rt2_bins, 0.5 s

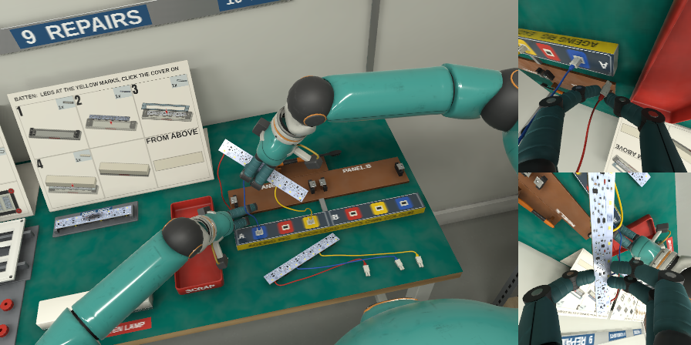R 498 153 240, 29 41 -86, -84 54 -3, 16, tips 0 -20 130, 12 15 131, -12 10 132. L 518 224 63, 59 -33 -73, 12 94 -33, 26, tips 0 8 141, 12 -13 142, -12 -57 146. Base. Camera -82 176 910, 65 -3 -76, -17 -98 -10

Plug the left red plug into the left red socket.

0 129 126 127 124 130 132 254 128 128 128 128 128 128 128 128 128 124 130 129 128 128 128 234 128 128 128 128 129 128 128 128 128 128 128 128
